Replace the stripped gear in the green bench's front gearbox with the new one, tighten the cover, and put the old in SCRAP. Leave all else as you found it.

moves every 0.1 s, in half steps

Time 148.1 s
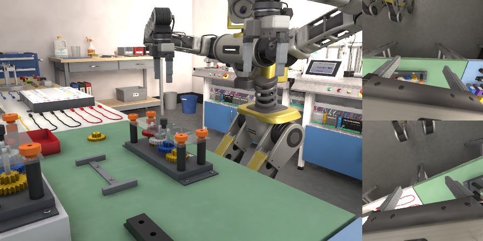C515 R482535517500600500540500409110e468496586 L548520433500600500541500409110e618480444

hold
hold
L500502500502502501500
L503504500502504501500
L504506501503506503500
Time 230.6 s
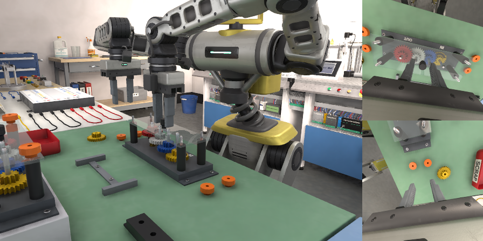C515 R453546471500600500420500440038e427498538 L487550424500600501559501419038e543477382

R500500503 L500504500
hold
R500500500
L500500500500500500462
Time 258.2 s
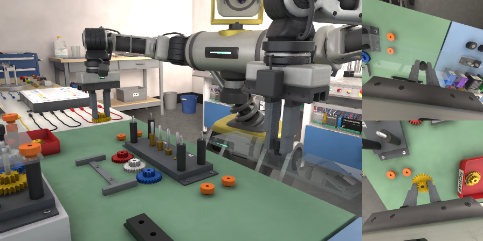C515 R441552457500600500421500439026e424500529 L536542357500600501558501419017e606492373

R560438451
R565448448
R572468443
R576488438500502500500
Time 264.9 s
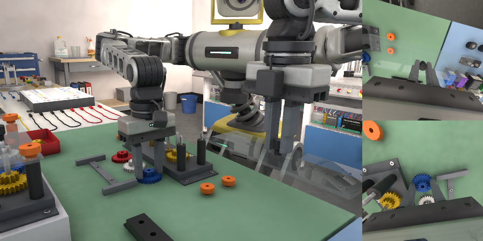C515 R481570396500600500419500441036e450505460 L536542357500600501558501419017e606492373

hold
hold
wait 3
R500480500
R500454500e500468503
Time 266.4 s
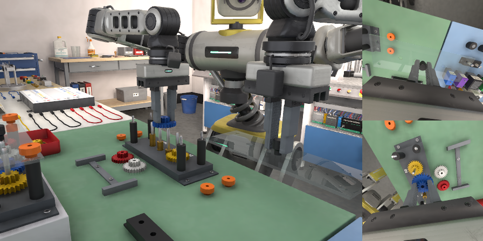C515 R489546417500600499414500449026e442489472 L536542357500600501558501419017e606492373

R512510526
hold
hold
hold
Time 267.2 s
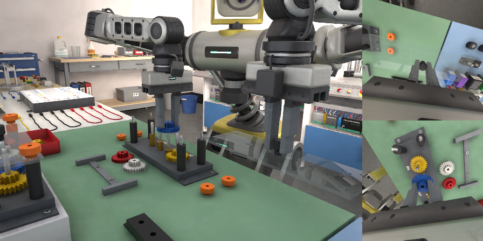C515 R490550420500600501413500450026e441491472 L536542357500600501558501419017e606492373

R500506500
hold
hold
hold
R500522500
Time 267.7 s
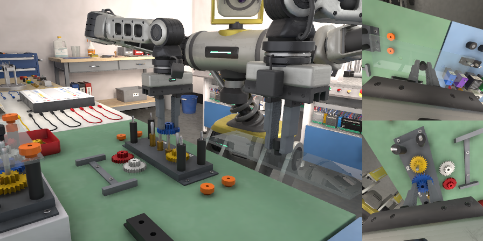C515 R490551420500600500413500450026e441491472 L536542357500600501558501419017e606492373

R500544500
R500550500
R499542502
R500530500
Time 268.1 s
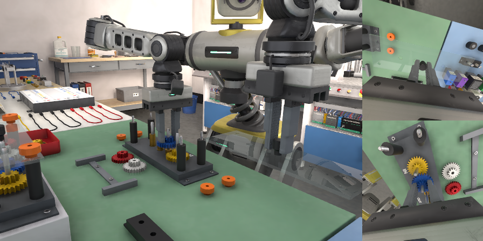C515 R490560420500600501413500451026e440496471 L536542357500600501558501419017e606492373

R500518500
hold
hold
R502502501500500500515
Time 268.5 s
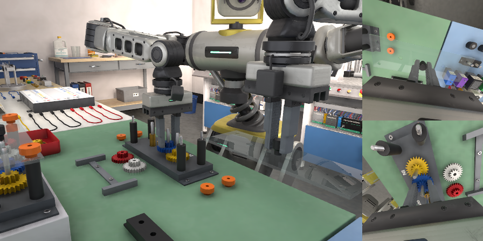C515 R490563420500600500413500451026e440497471 L536542357500600501558501419017e606492373

R502502501500500500512
hold
hold
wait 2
R500482500
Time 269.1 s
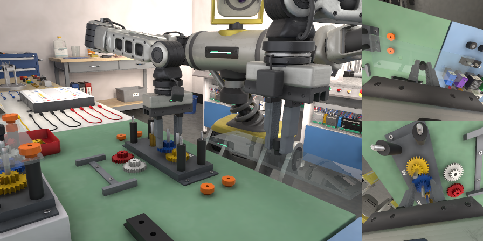C515 R490563420500600500413500451038e440497471 L536542357500600501558501419017e606492373

R498462499
R497438497500498500500
R493426496
R475440487500496500500
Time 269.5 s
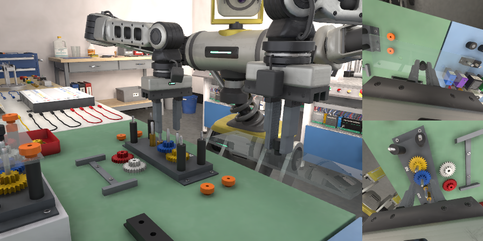C515 R490551420500600500414500450038e440492472 L536542357500600501558501419017e606492373

R454470474500492500500
R442514467500492500500
R439550464500492500500
R442568467500492500500
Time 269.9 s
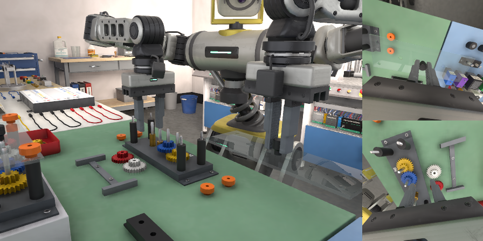C515 R478552413500600501417500445038e439494473 L536542357500600501558501419017e606492373

R449570473500494500500e495536496
R467558483499496502500e498526496
R486538491497496500500e498516499
R497518497
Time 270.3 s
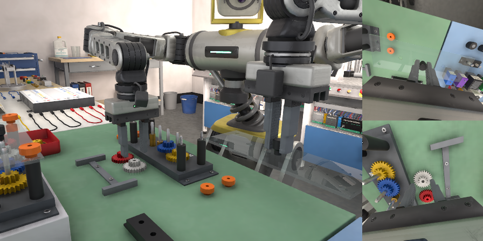C515 R471564409500600500419500441038e438500473 L536542357500600501558501419017e606492373

hold
R500500500
R500500500
R500502500
R500512500
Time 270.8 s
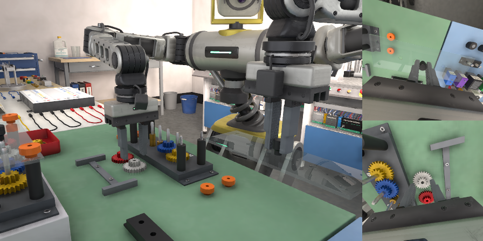C515 R471565409500600500419500441038e438501473 L536542357500600501558501419017e606492373

R500524500
R500526500
R502520501
R502510501
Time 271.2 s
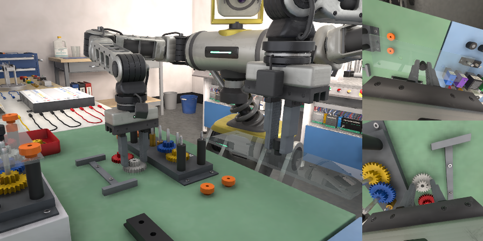C515 R471570409500600500419500441038e438503473 L536542357500600501558501419017e606492373

hold
hold
R500500500500500500462
hold
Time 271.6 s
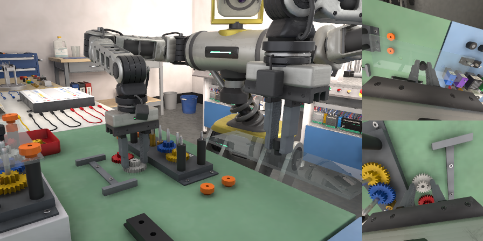C515 R471570409500600500419500441026e438503473 L536542357500600501558501419017e606492373

hold
hold
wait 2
R500482500
R500458500
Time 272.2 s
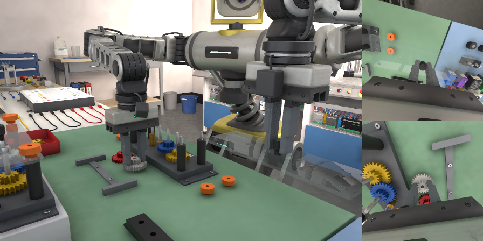C515 R471569409500600500419500441026e438503473 L536542357500600501558501419017e606492373

R502432501500502500500
R506416508
R519414527502502501500
R535426548502504501500
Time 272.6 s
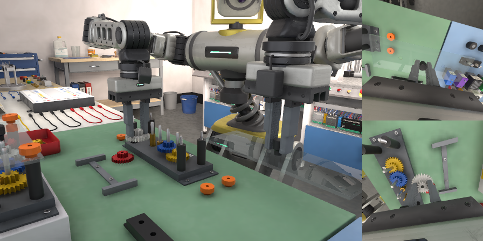C515 R474551413500600500418500443026e438494475 L536542357500600501558501419017e606492373

R547452566
R552476572501504498500
R543498560501504498500
R529510540501504498500
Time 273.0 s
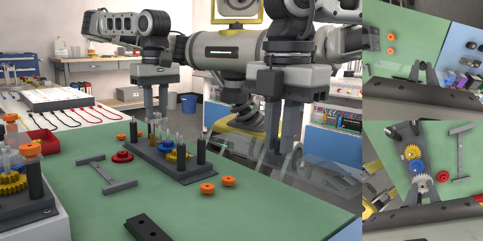C515 R483546426500600500417500445026e436490480 L536542357500600501558501419017e606492373

R514510520
hold
hold
hold
R500510500
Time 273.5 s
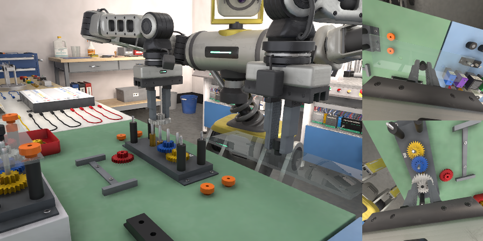C515 R484547428500600500416501446026e435490481 L536542357500600501558501419017e606492373

R500520500
R500518500
R500510500
R500506500500502500500
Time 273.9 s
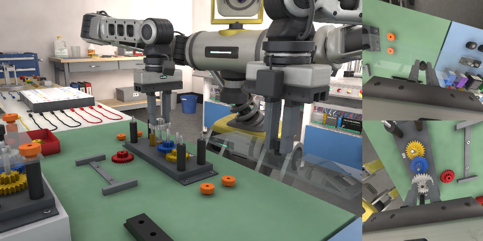C515 R484551428500600500416501446026e435492480 L536542357500600501558501419017e606492373

Re503492500
hold
hold
R500518500
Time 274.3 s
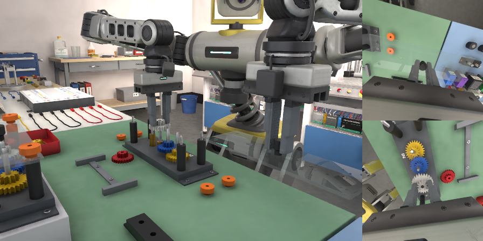C515 R485551428500600500416501446026e435491480 L536542357500600501558501419017e606492373

R500536500
R499540502
R500532500
R500522500
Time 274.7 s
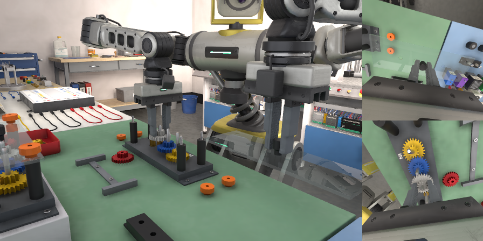C515 R484559428501600500416501446026e435495479 L536542357500600501558501419017e606492373

R500514500
hold
hold
R502502501500500500515
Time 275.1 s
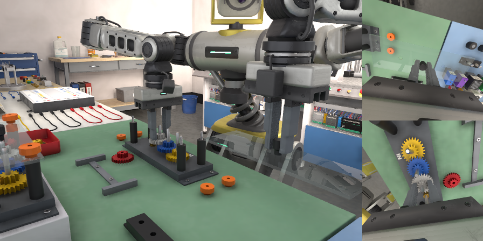C515 R484560428500600500416500446026e435495479 L536542357500600501558501419017e606492373

R502502501500500500512
hold
R500500500
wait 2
R500482500
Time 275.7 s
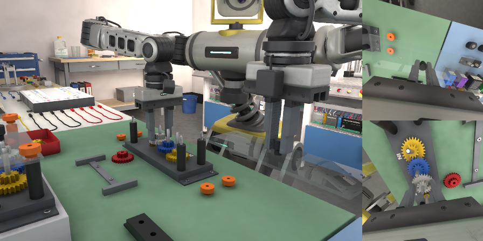C515 R485560428500600500416500446038e435496479 L536542357500600501558501419017e606492373

R498462499
R497444500
R491438498500498500500
R470456493
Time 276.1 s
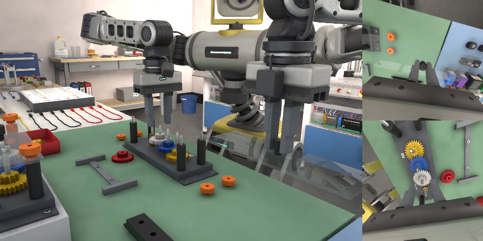C515 R484551428501600500416500446038e435491481 L536542357500600501558501419017e606492373

R445486488500498500500
R429520485500496500500
R423544482
R430562483500496500500
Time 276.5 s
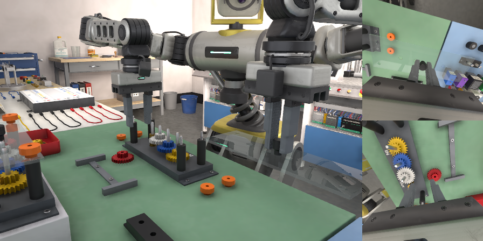C515 R472551425501600500417501444038e431494486 L536542357500600501558501419017e606492373

R441570487
R462558492
R484540497
R497520497499498502500
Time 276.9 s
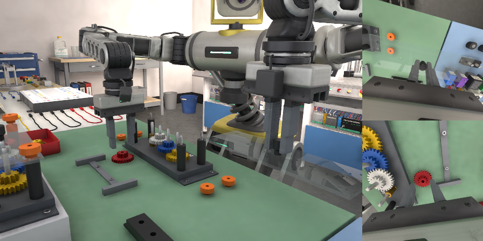C515 R461564423501600500418501443038e430501487 L536542357500600501558501419017e606492373

hold
hold
hold
R500512500
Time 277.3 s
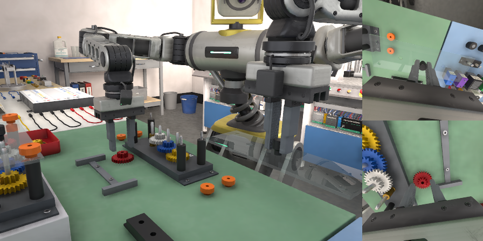C515 R461565422500600500418500442038e430501487 L536542357500600501558501419017e606492373

R500524500
R500526500
R502518501
R500510500
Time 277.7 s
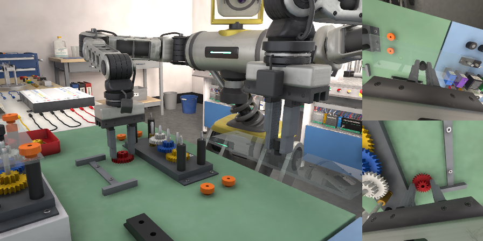C515 R461570423500600500418500442038e430504487 L536542357500600501558501419017e606492373

hold
hold
R502500501500500500462
hold
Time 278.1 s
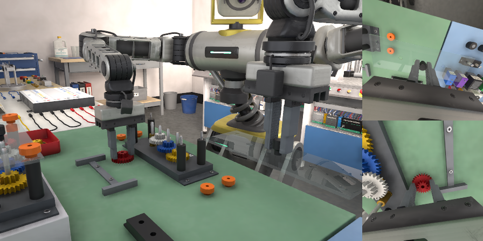C515 R461570423500600500418500442026e430504487 L536542357500600501558501419017e606492373

hold
hold
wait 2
R500482500
R500460500e503472500
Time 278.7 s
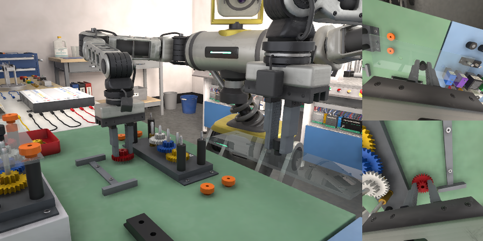C515 R461568423500600500418500442026e430503487 L536542357500600501558501419017e606492373

R502434501500502500500
R506418505
R524414518500502500500
R545424533502504501500
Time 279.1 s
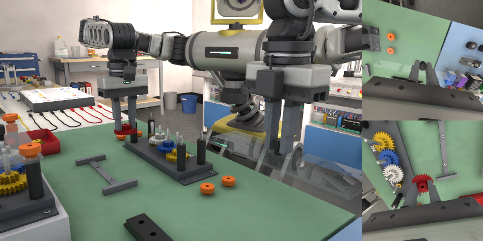C515 R465551425500600499417500444026e430494488 L536542357500600501558501419017e606492373

R561450546502506501500
R567476551501506498500
R556498542501506498500
R539510528
